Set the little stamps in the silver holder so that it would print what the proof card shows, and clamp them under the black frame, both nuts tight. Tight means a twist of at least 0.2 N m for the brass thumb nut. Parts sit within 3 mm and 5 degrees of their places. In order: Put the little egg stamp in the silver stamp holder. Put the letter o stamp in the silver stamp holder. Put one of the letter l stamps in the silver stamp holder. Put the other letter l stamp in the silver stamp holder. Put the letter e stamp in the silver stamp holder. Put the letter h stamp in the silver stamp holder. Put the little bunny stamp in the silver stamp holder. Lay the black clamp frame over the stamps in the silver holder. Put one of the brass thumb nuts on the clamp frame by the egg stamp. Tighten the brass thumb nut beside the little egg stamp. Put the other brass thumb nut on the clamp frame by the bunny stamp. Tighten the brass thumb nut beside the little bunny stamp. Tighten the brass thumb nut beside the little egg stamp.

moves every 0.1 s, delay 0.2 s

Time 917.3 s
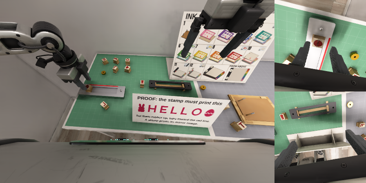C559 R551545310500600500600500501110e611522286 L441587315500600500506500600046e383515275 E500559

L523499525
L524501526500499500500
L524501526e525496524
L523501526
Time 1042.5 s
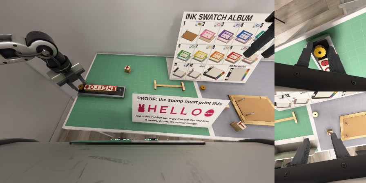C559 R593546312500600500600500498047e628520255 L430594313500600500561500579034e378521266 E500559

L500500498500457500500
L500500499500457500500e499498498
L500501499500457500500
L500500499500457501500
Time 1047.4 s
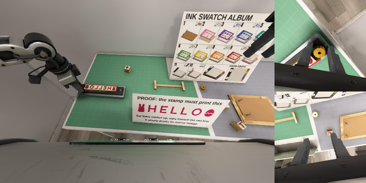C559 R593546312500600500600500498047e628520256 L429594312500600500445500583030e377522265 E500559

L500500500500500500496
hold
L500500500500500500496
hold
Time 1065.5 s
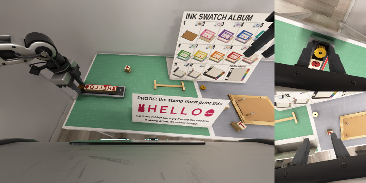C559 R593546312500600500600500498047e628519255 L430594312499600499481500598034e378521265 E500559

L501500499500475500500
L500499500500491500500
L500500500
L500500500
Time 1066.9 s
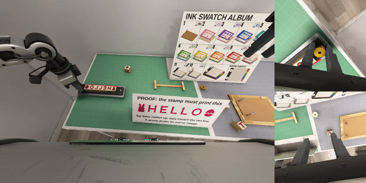C559 R593546312500600500600500498047e628519255 L430594311500600500445500583025e378522265 E500559

L500500501500543500500
L500500501500543500500
L501500501500544500500
L501500501500544500500
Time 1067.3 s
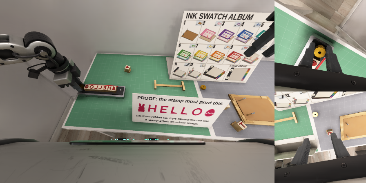C559 R593545312500600500600500498047e628519256 L430594312500600500491500600025e378521265 E500559

L501500501499544500500e502497504
L501500501499541500500
L501500500500525500500
L500500500500509500500
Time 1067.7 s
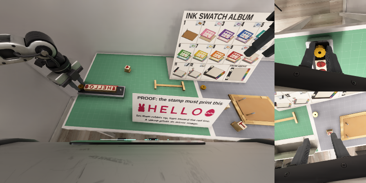C559 R593545312500600500600500498047e628518255 L430594313499600500553500585025e378520266 E500559

hold
hold
L500500500500500500514
L500500500500500500509
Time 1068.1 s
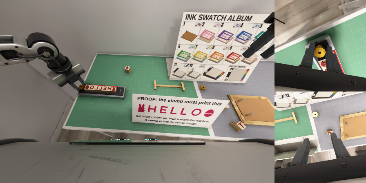C559 R593546312500600500600500498047e628519255 L430595313499600500565500576025e378521266 E500559

hold
hold
L500500500500497499500
L500500499500482500500
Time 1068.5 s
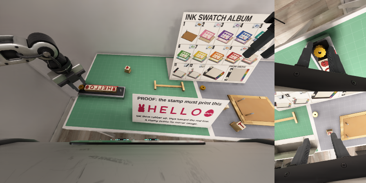C559 R593546312500600500600500498047e628519255 L430595313499600500565500576034e378521266 E500559

L499500499500465500500
L499499499500458500500
L499500498500457500500e501499500
L500500498500457500500
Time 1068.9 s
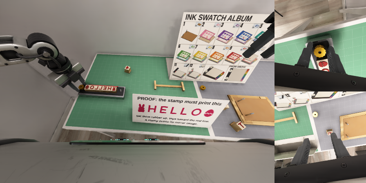C559 R593546312500600500600500498047e628519255 L430595313500600500536500593034e378522266 E500559

L501500498500457500500
L501500498500457500500
L500500499500459500500
L500499500500474500500
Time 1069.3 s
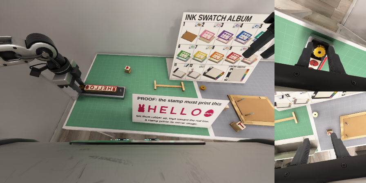C559 R593546312500600500600500498047e628519255 L430595312500600500473500596034e378522265 E500559

hold
L500500500500499500500
hold
L500500500500500500496
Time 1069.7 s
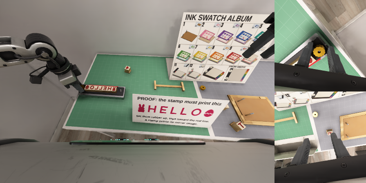C559 R593546312500600500600500498047e628519255 L430595312500600500445500583034e378523265 E500559

hold
L500500500500500500496
hold
L500500500500500500496
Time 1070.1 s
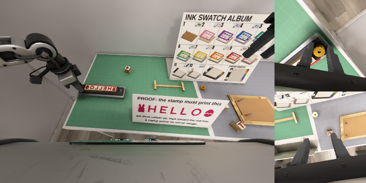C559 R593546312500600500600500498047e628519255 L430595312500600499445500583027e378523265 E500559

hold
L500500500500500500496
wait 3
L500500501500518500500
L499501501500536500500e501496501
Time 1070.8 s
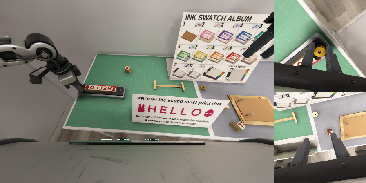C559 R593546312500600500600500498047e628519255 L430595312500600499445500583024e378523265 E500559

L500501502500543500500
L500501502500543500500
L500501502500544500500
L501501502500544500500
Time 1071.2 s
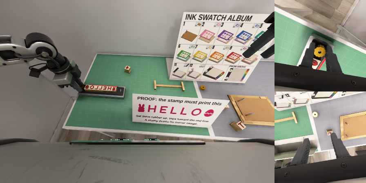C559 R593546312500600500600500498047e628519255 L430595312500600500499500600024e378521266 E500559

L501501501500543500500
L501501501500540500500
L501501500500526500500e500497500
hold
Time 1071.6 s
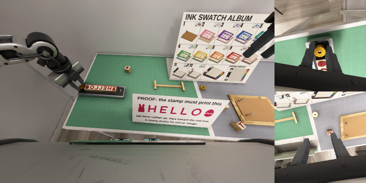C559 R593546312500600500600500498047e628519255 L430595313499600500559500581024e378522266 E500559

hold
hold
L500500500499500500515
L500500500499500500510
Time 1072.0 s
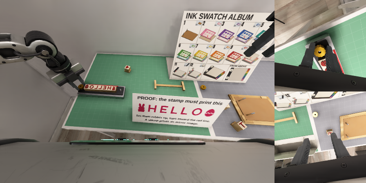C559 R593545312500600500600500498047e628519256 L430594313500600500565500576024e378520266 E500559

hold
L500500500
L500500500500497500500
L500500499500482500500
